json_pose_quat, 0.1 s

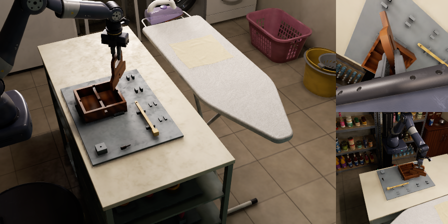R 601 82 223, -1 7 -100, 78 -63 -5, 13. Base. Camera 175 -1435 1198, 31 70 -64, 91 -42 -2
{"arm": {"position": [0.601, 0.082, 0.223], "rotation": [0.032, -0.902, -0.431, -0.011], "gripper": 0.013}, "base": [0.000, 0.000, 0.000]}

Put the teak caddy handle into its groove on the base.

{"arm": {"position": [0.572, 0.070, 0.223], "rotation": [0.039, -0.943, -0.330, -0.009], "gripper": 0.000}}
